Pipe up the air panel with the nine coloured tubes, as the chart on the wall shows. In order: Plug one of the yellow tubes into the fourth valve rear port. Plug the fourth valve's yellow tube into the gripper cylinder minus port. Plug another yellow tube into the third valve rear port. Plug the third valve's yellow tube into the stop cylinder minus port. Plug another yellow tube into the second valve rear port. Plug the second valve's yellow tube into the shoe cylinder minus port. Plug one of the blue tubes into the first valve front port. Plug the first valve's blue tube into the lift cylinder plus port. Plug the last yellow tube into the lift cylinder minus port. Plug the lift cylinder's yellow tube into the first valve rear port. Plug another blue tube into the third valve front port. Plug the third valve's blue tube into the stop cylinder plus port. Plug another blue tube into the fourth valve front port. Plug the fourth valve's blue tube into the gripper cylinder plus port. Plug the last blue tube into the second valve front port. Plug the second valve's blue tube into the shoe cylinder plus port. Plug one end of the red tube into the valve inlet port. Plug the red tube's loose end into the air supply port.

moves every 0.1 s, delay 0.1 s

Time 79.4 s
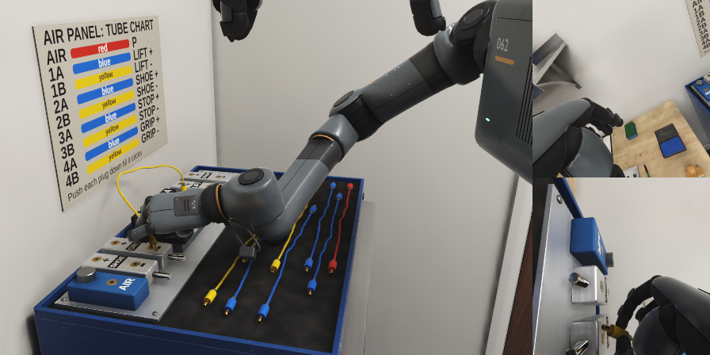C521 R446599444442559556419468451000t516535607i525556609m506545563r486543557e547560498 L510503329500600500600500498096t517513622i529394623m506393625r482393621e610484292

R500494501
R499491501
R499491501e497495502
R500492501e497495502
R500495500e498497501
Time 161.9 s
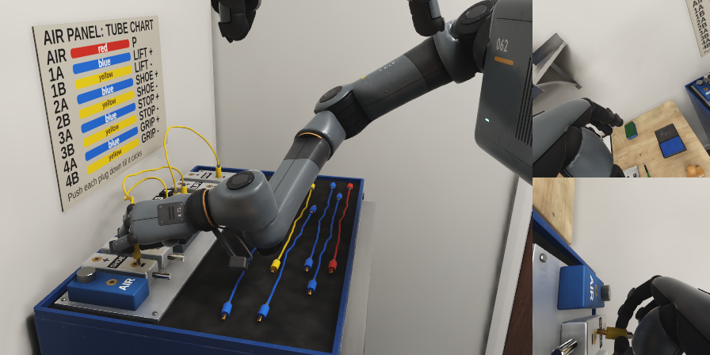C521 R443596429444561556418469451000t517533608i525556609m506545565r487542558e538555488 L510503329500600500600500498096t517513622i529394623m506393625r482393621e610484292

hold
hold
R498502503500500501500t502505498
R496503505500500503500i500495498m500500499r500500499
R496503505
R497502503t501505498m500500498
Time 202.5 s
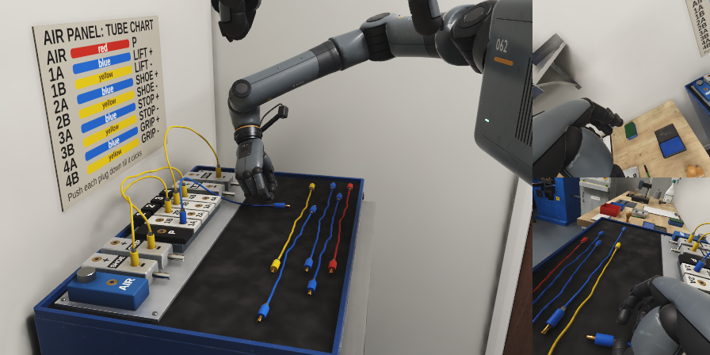C521 R502605504541591495465511407006t517530608i525562608m506544575r487540567e566523531 L510503329500600500600500498096t517513622i529394623m506393625r482393621e610484292

R505506499500502501500
R509513498500505501500
R508513499
R504510499500502500500
R502509499
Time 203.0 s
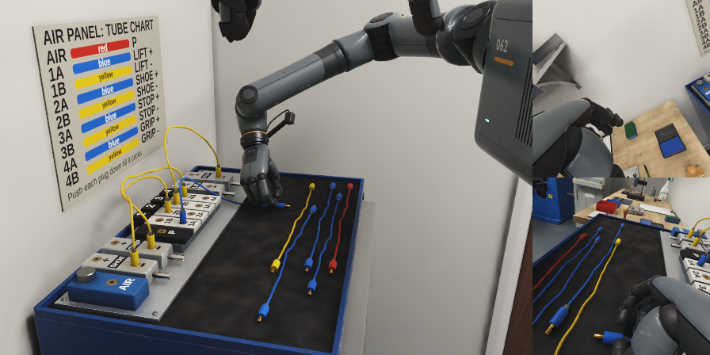C521 R505609504540591494461511408006t517530608i525562608m506544575r487540567e569523532 L510503329500600500600500498096t517513622i529394623m506393625r482393621e610484292

R500508499
R499505500
R500502500
hold
Rt499500500
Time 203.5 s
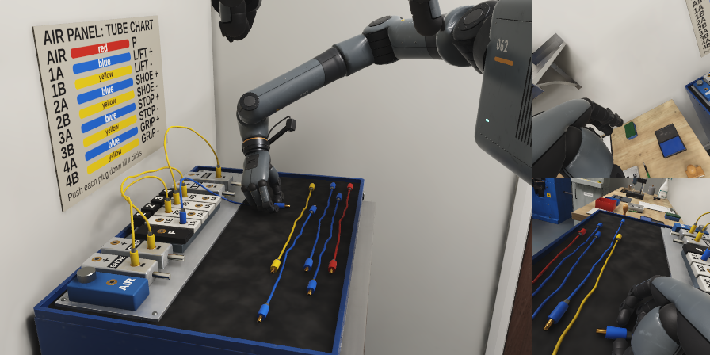C521 R505613504540591493460511409006t518530608i525562608m506544575r487540567e568524532 L510503329500600500600500498096t517513622i529394623m506393625r482393621e610484292

Rt500501500i500498500
Rt500504500i500496500
Ri500496500
Ri500496500
Rt500498500
Rt500500499m500500499r500500499
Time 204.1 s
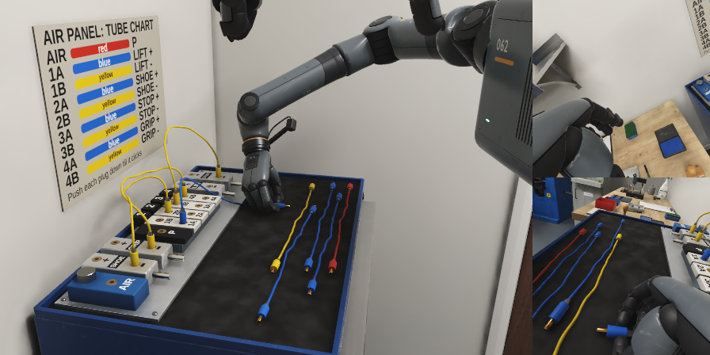C521 R505613504540591493460511409002t518533607i525559609m506544575r487540567e568524532 L510503329500600500600500498096t517513622i529394623m506393625r482393621e610484292

Rt500502498i500497498m500500497r500500497
Rt500503499
Rt500504499i500497498m500500497r500500497
Rt500502500i500498500m500500497r500500497
Ri500499500m500500497r500500497
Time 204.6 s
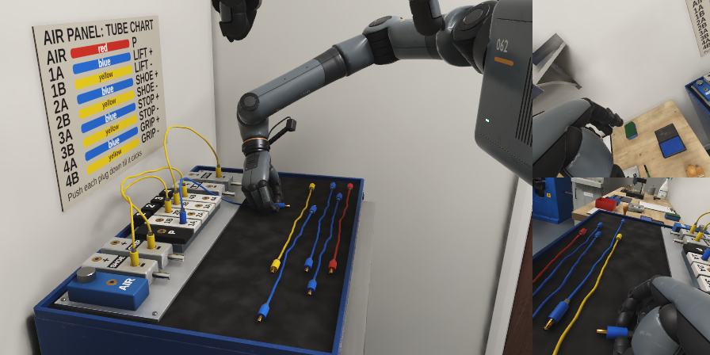C521 R505613504540591493460511409001t517533607i525557608m506544572r487540564e568524532 L510503329500600500600500498096t517513622i529394623m506393625r482393621e610484292

Rm500500497
R500500500r500501499
R500497500
R500494500
R500492500
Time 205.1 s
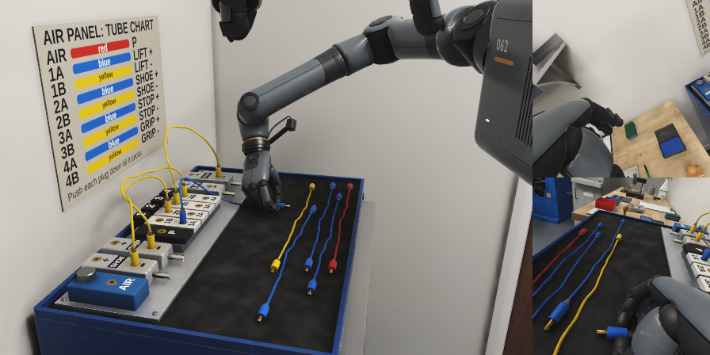C521 R505613504540591493460511409001t517533607i525558609m506544568r487541561e568524532 L510503329500600500600500498096t517513622i529394623m506393625r482393621e610484292

R500491500
R500488500t500502500i500498500m500500501
R500485500
R500485500i500498499
R500487500i500497498
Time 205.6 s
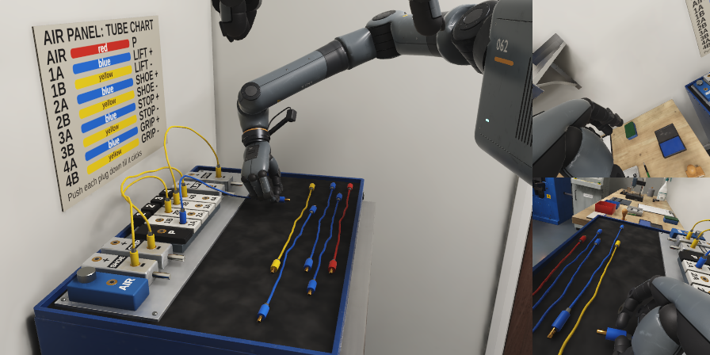C521 R505606504540592493460511409000t517534607i525557609m506544569r487541561e570521533 L510503329500600500600500498096t517513622i529394623m506393625r482393621e610484292

R500492501t501503499
Ri500497499
hold
hold
R495489501500503501500e500491501
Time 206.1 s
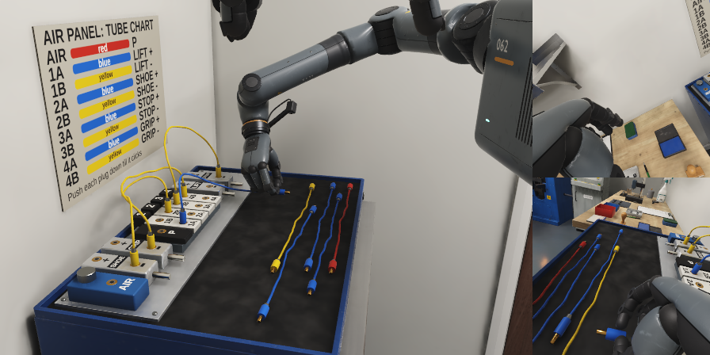C521 R505603504540591493460511409000t517534608i525557609m506544569r487541561e571519534 L510503329500600500600500498096t517513622i529394623m506393625r482393621e610484292

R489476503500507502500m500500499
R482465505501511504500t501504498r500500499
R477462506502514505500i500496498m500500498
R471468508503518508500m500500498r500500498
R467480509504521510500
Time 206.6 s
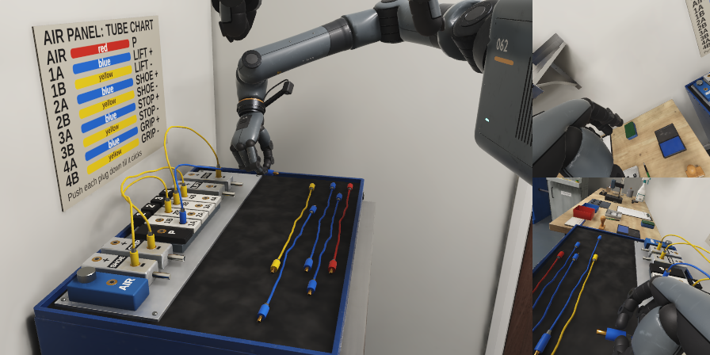C521 R497589506533594489446509417000t517534608i525557609m506544568r487541560e574512534 L510503329500600500600500498096t517513622i529394623m506393625r482393621e610484292

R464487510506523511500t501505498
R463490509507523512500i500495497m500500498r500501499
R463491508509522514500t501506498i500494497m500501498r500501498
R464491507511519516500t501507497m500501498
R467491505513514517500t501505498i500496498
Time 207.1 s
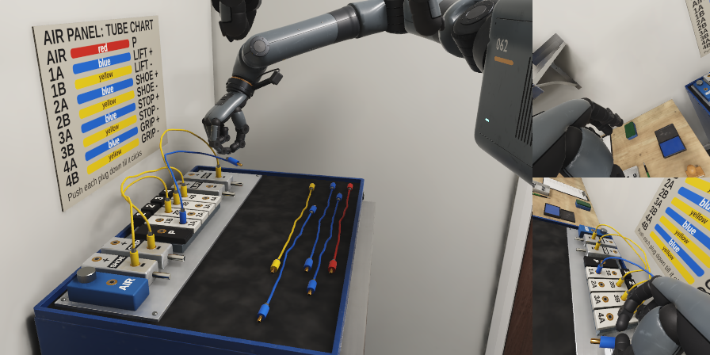C521 R477581511508599492415502447000t518537606i525553607m506544565r487542558e577508535 L510503329500600500600500498096t517513622i529394623m506393625r482393621e610484292

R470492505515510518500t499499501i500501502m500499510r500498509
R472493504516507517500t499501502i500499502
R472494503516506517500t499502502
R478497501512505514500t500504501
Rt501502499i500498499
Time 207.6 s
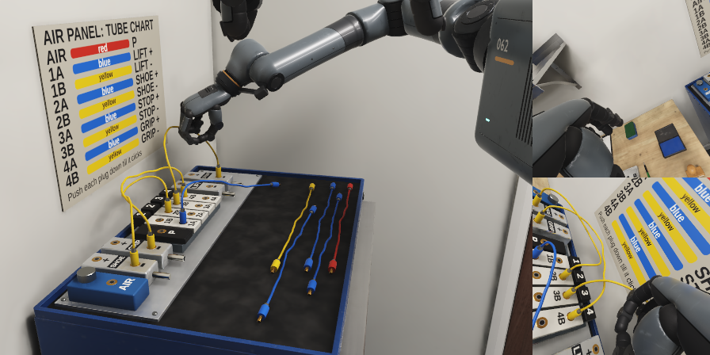C521 R459576516478595521408487463000t517539608i524552609m506544574r487540566e575510535 L510503329500600500600500498096t517513622i529394623m506393625r482393621e610484292

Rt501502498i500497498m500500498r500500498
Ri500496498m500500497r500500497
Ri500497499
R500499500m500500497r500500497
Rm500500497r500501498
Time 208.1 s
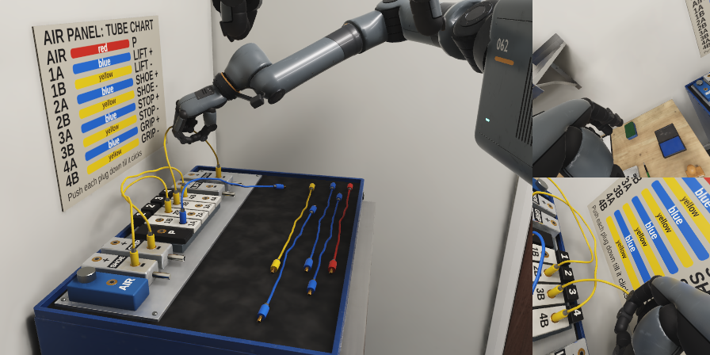C521 R457576516473593526408484464000t517540607i524551609m506544572r487540564e575512535 L510503329500600500600500498096t517513622i529394623m506393625r482393621e610484292

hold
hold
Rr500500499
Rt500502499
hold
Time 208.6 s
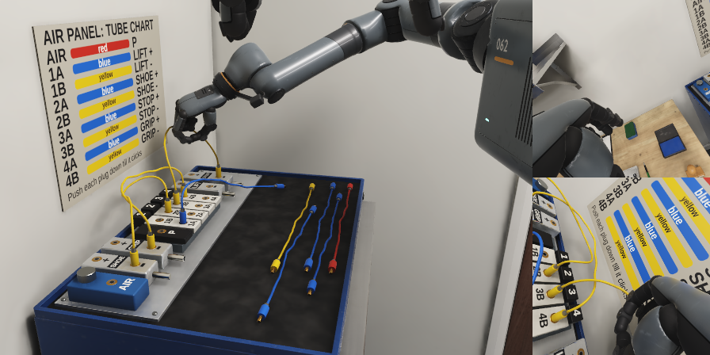C521 R457575516473593526408484464000t517540607i524551609m506544569r487541562e575512535 L510503329500600500600500498096t517513622i529394623m506393625r482393621e610484292

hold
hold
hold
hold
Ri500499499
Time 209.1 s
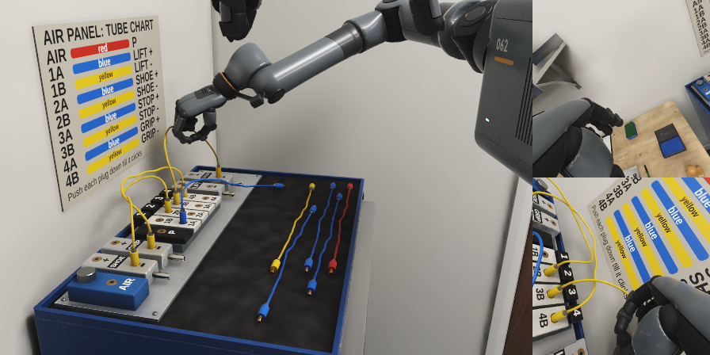C521 R457576516473593526408484464000t517540607i524550609m506544569r487541561e575512535 L510503329500600500600500498096t517513622i529394623m506393625r482393621e610484292

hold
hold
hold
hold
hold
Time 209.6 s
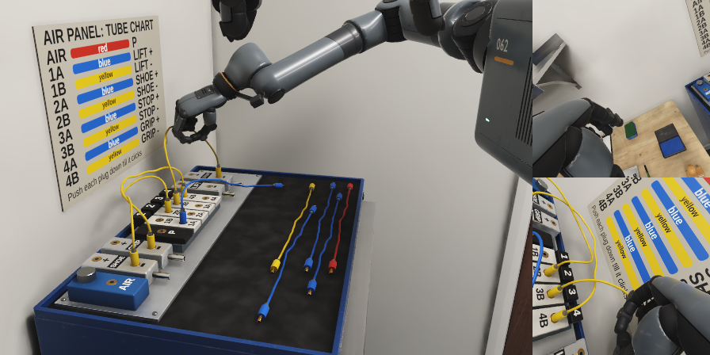C521 R457575516473593526408484464000t517540607i524551609m506544569r487541561e575512535 L510503329500600500600500498096t517513622i529394623m506393625r482393621e610484292

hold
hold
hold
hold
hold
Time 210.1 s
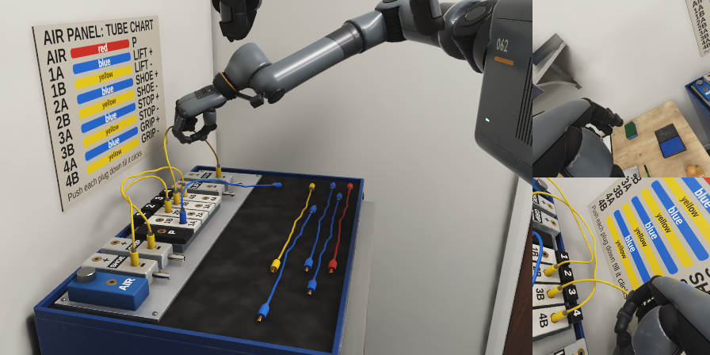C521 R457575516473593526408484464000t517540607i524551609m506544569r487541561e575512535 L510503329500600500600500498096t517513622i529394623m506393625r482393621e610484292

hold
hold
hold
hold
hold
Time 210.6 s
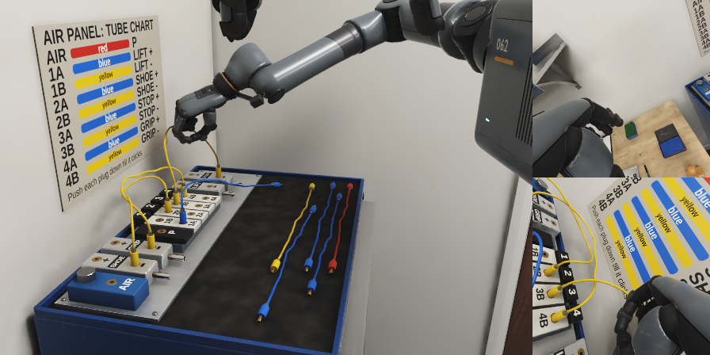C521 R457575516473593526408484464000t517540607i524551609m506544569r487541561e575512535 L510503329500600500600500498096t517513622i529394623m506393625r482393621e610484292

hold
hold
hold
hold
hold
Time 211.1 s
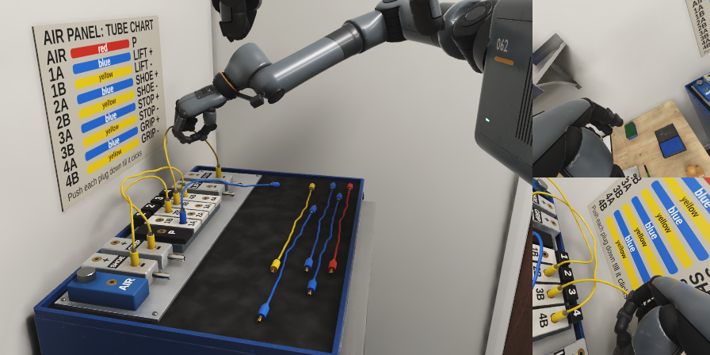C521 R457575516473593526408484464000t517540607i524551609m506544569r487541561e575512535 L510503329500600500600500498096t517513622i529394623m506393625r482393621e610484292

R506502503497499497500
R512504506494497494500t500499500i500502500m500500501r500500501
R517505510491494491500t501494500i501508500m500500504r500499504
R521507512490493488500t500490500i501511500m500500505r500499505
R524507513489491486500m500500505r500499505e503495500
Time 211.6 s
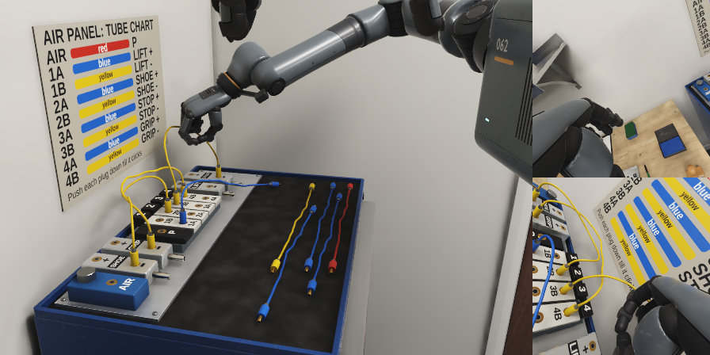C521 R461577518480597517409488461000t517538607i524553609m506544570r487541562e576509535 L510503329500600500600500498096t517513622i529394623m506393625r482393621e610484292

R525507513488489484500e499503500
R526508513487487483500t500499500m500500501r500500501
R527509513487485483500
R528509513488482483500
R529509513491480484500
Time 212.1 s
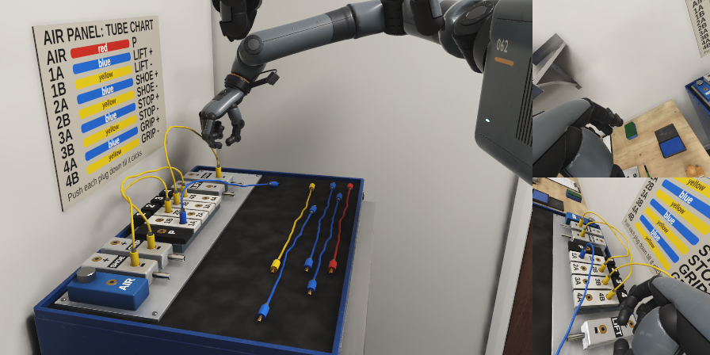C521 R477582524507599493418502443006t517530607i525562609m506544575r487540567e575510535 L510503329500600500600500498096t517513622i529394623m506393625r482393621e610484292

R528510512494477487500
R527509511496475490500
R526508510498474492500
R525508510500474492500
R523510509500474493500
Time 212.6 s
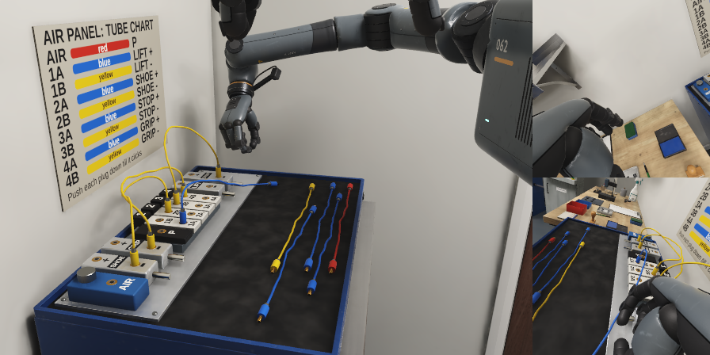C521 R492586530531595491451508413006t517531607i525562609m506544575r487540567e566518532 L510503329500600500600500498096t517513622i529394623m506393625r482393621e610484292

R521513508500473494500e482509491
R515519505500473495500e480509488
R507525501501474498500
R502527499501476499500
R501524499501480499500
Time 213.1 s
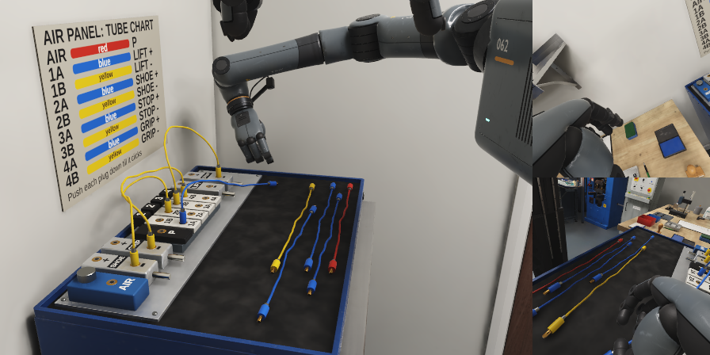C521 R502595533539592509500510400006t517531607i525562609m506544575r487540567e557524527 L510503329500600500600500498096t517513622i529394623m506393625r482393621e610484292

R501518499501484499500
R501513499501489500500
R501507500500494500500
R501503500500497500500
hold
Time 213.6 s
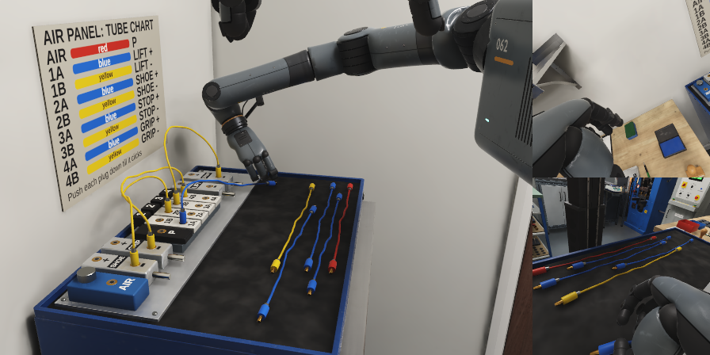C521 R502604533536591519526510404006t517531607i525562609m506544575r487540567e552530522 L510503329500600500600500498096t517513622i529394623m506393625r482393621e610484292

hold
R500500500
hold
hold
hold
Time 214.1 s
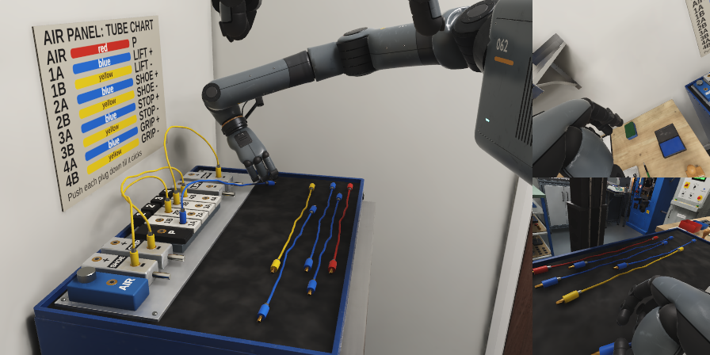C521 R502604533536591520527510404006t517531607i525562609m506544575r487540567e552530522 L510503329500600500600500498096t517513622i529394623m506393625r482393621e610484292

R500501500500497500500
R501503500500493500500
R501504500500490500500
R501505501500487500500
R501506501500484500500
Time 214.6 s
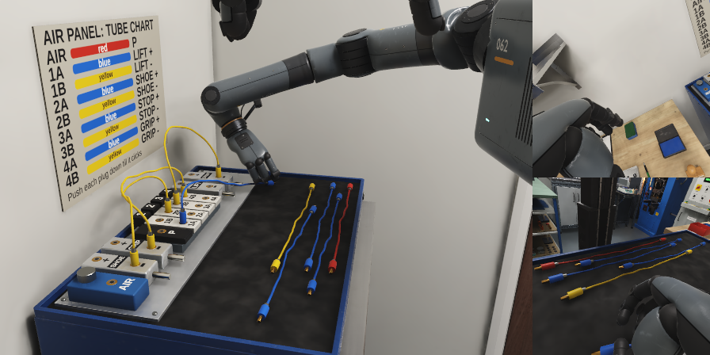C521 R502605533534591523535510407006t517531607i525562609m506544575r487540567e551530521 L510503329500600500600500498096t517513622i529394623m506393625r482393621e610484292

R502507501500484500500
R502506501500486500500
R502505500500488500500
R501506500500492500500
R501507500
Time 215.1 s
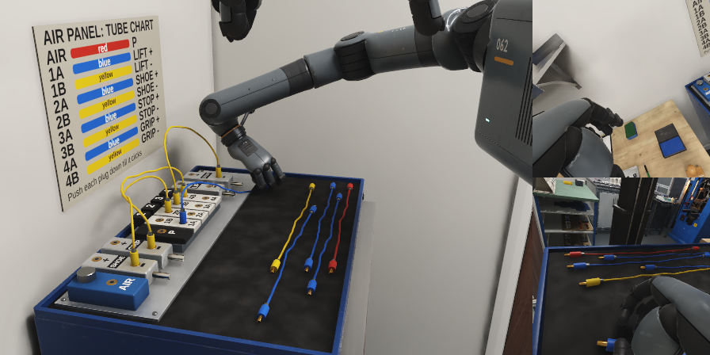C521 R502608534528591531558510419006t517531607i525562609m506544575r487540567e551532520 L510503329500600500600500498096t517513622i529394623m506393625r482393621e610484292

R501509500500499500500t500499501
R500511500t499498502
R500510500500500500500t498497504
Rt497496505
Rt496496506
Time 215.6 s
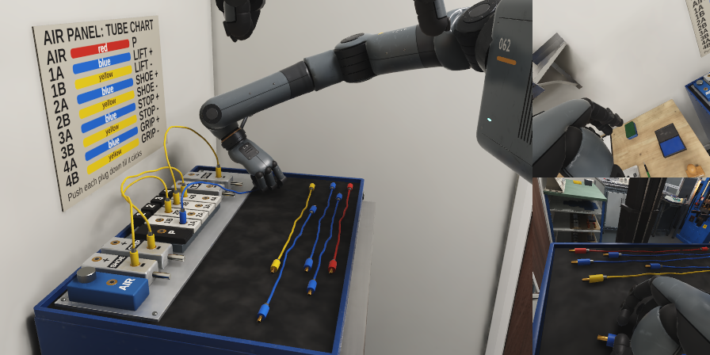C521 R502610534525591533562511422004t520533604i525562609m506544575r487540567e550533520 L510503329500600500600500498096t517513622i529394623m506393625r482393621e610484292

Rt495495506
R501508501t495494507
R501503501t494493507e499497500
R500497501t494493508
R499493500t495493506
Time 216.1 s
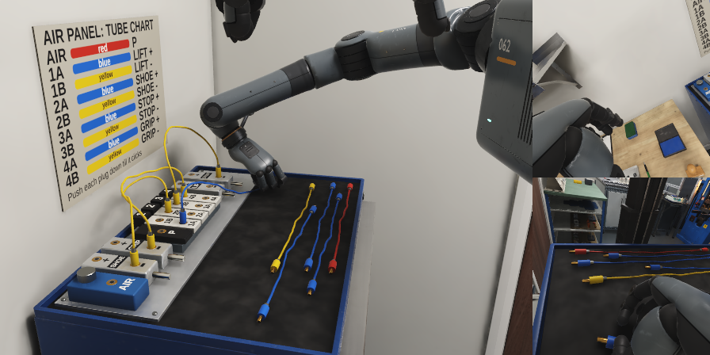C521 R503609534525591533562511423005t518532607i525562609m506544575r487540567e550532520 L510503329500600500600500498096t517513622i529394623m506393625r482393621e610484292

R498490497t496495504
R496490494t500500499
R495492491t503503497
R496496493t504504496
hold
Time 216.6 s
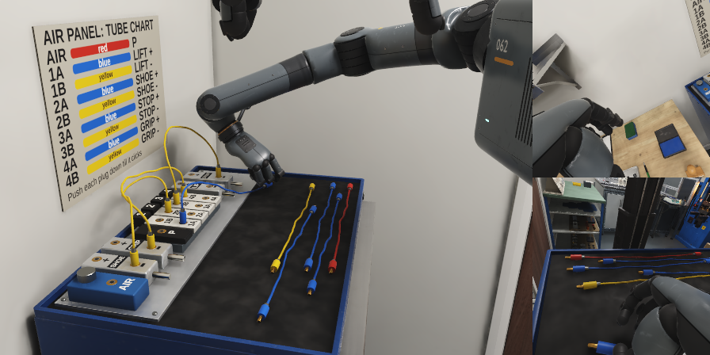C521 R501605532526591533562511422010t515527610i525562609m506544575r487540567e550529521 L510503329500600500600500498096t517513622i529394623m506393625r482393621e610484292

R500500500
hold
Rt500501500
R500498500
R500488500
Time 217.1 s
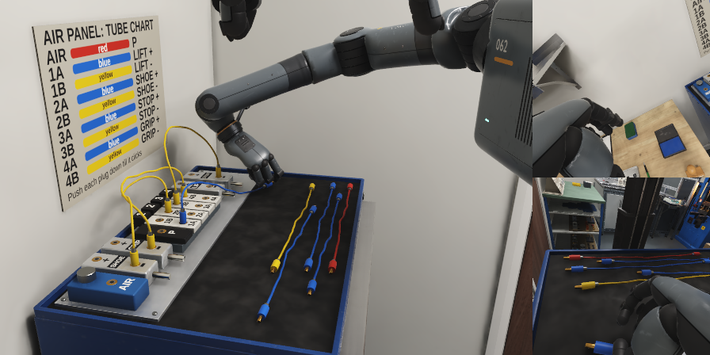C521 R501605531526591533562510422007t517530608i525562609m506544575r487540567e550529520 L510503329500600500600500498096t517513622i529394623m506393625r482393621e610484292

R500476500
R500464500500500501500
R500456502500501502500
R503458507500502504500
R506468511500503506500e517477513
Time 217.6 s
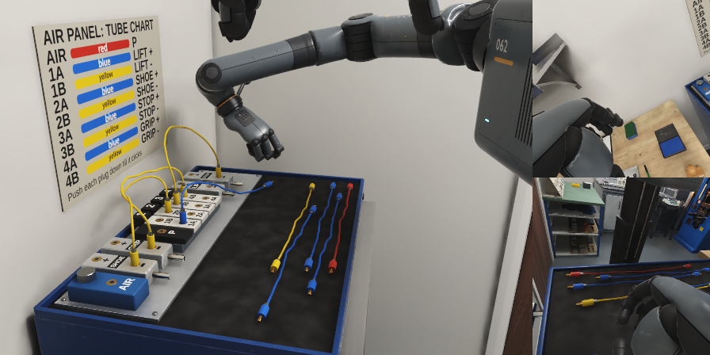C521 R500590531524591533561512422006t517531608i525562609m506544575r487540567e554522524 L510503329500600500600500498096t517513622i529394623m506393625r482393621e610484292

R506491512500503505500
R504512510499502504500
R502524506
R500528502500501501500
R499529499500500501500
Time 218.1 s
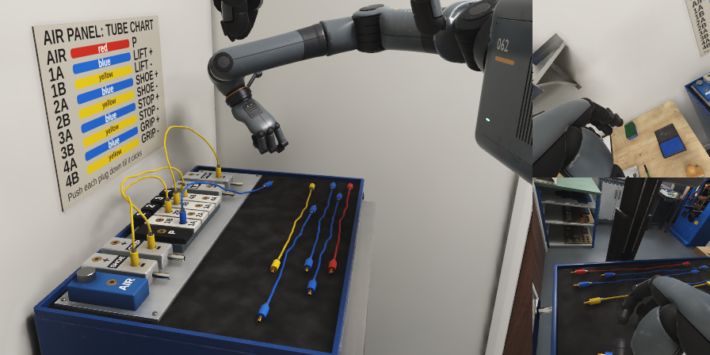C521 R503589536517593531557516420006t517531608i525562609m506544575r487540567e560518528 L510503329500600500600500498096t517513622i529394623m506393625r482393621e610484292

R500528499500500501500
R501525500
R500520500
R500512500
R500504500
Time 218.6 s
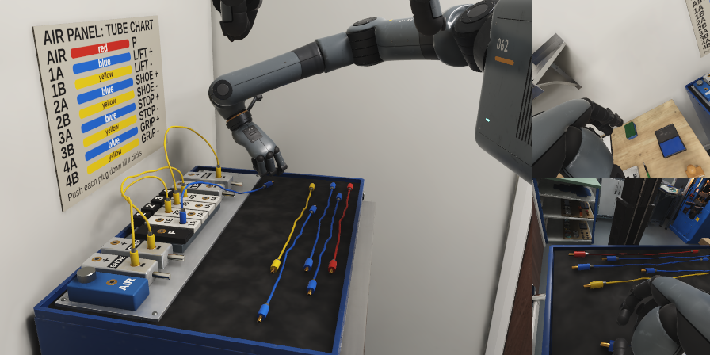C521 R502603536517593532557517419006t517531608i525562609m506544575r487540567e557525527 L510503329500600500600500498096t517513622i529394623m506393625r482393621e610484292

hold
hold
hold
hold
R499507501
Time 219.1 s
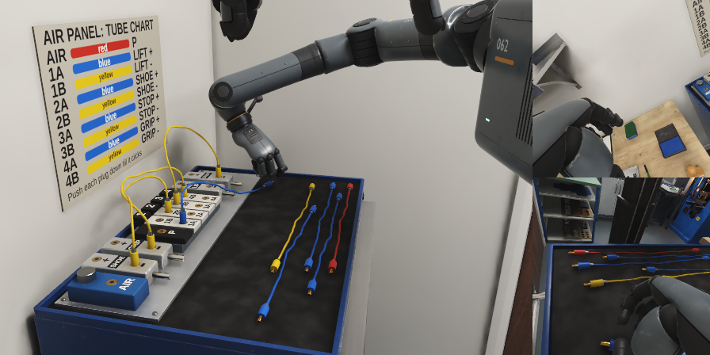C521 R502603536517593532557517420006t517531608i525562609m506544575r487540567e557525526 L510503329500600500600500498096t517513622i529394623m506393625r482393621e610484292

R498514501
R498515500
R499511501
R500509500500500501500
R500507500
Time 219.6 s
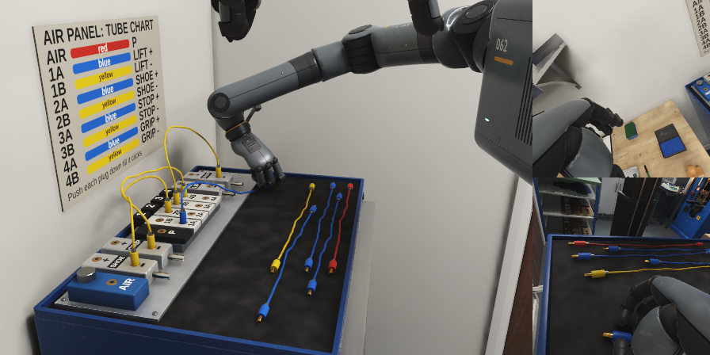C521 R502609537517593532557517420006t517531608i525562609m506544575r487540567e555529525 L509503329500600500600500498096t517513622i529394623m506393625r482393621e610484292

R500504500
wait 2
R500500500t500502500i500498500
Rt500504500i500495500
hold
Rt500504500i500495500
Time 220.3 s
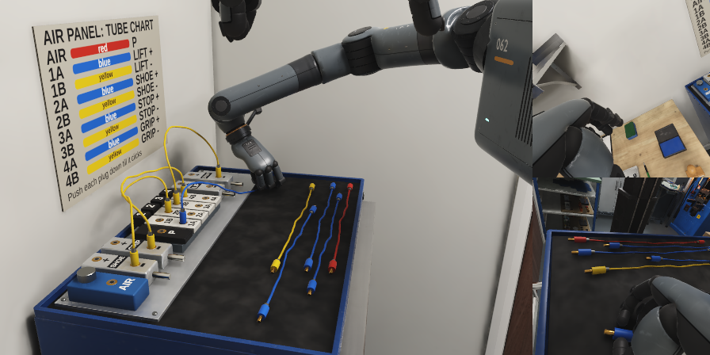C521 R501611537516593532557518420004t517532608i525560609m506544575r487540567e555530524 L510503329500600500600500498096t517513622i529394623m506393625r482393621e610484292

Rt500503500i500495500
Rt500499499i500499499
Rt501502498i500498498m500500498r500500498
Rt501504497i500496497m500500497r500500497
hold
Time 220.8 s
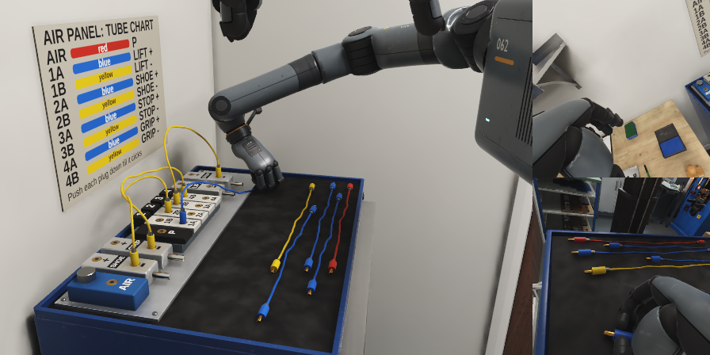C521 R501610537516593532557518420000t517533608i525557609m506544575r487540566e555529524 L510503329500600500600500498096t517513622i529394623m506393625r482393621e610484292

Rt501505498i500495498m500500497r500500497
Rm500500497r500500497
Rm500500497
Rt500506498m500500497r500500497
hold
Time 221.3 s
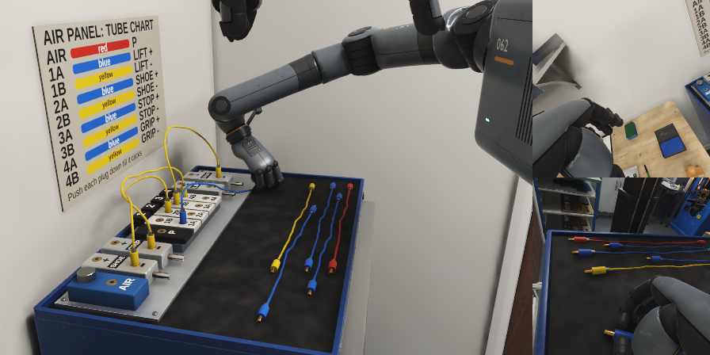C521 R501610537516593532557518420000t518534608i525557609m506544570r487540562e555530524 L510503329500600500600500498096t517513622i529394623m506393625r482393621e610484292

R500499500m500500497r500500497
R500495500
R500490500i500494497m500500497r500501498
R501487500
R501486500
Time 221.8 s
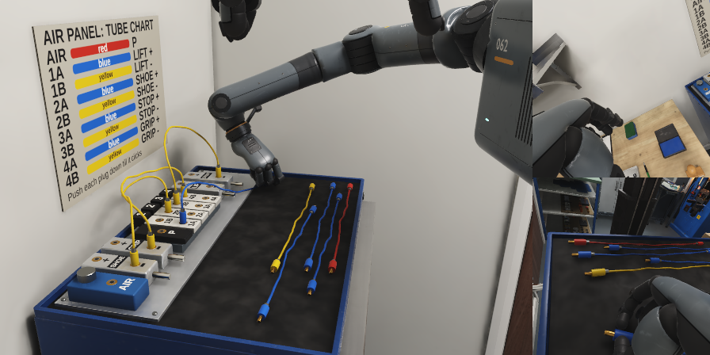C521 R501608537516593532557518420000t517534608i525557609m506544566r487540558e556528525 L510503329500600500600500498096t517513622i529394623m506393625r482393621e610484292

R501484499m500501498r500501499
R501481499e504487504
R501476499
R501472500
R502476499
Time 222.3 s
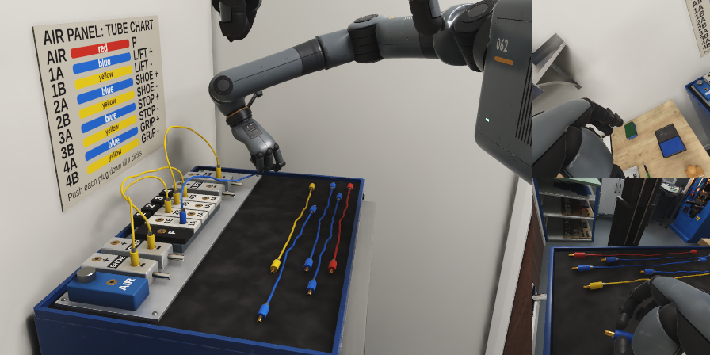C521 R502600536516594532557518420000t517534608i525557609m506545563r487542557e558522527 L510503329500600500600500498096t517513622i529394623m506393625r482393621e610484292

R501482499
R501491500
hold
R500500500
hold
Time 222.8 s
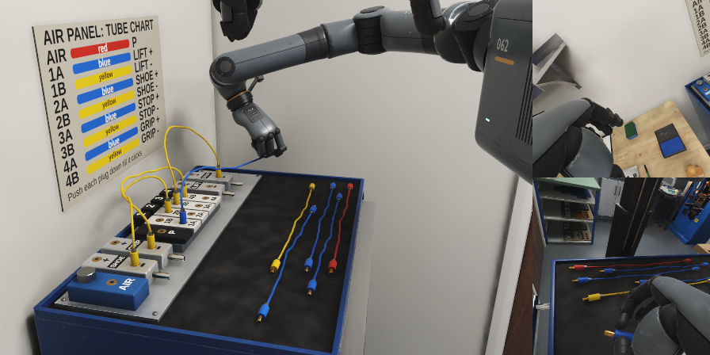C521 R503590536516594532557518419000t517534608i525557609m506545563r487542557e560519529 L510503329500600500600500498096t517513622i529394623m506393625r482393621e610484292

hold
R500492496499498498500
R500486488499496497500
R500489471498494497500
R500497458497493496500
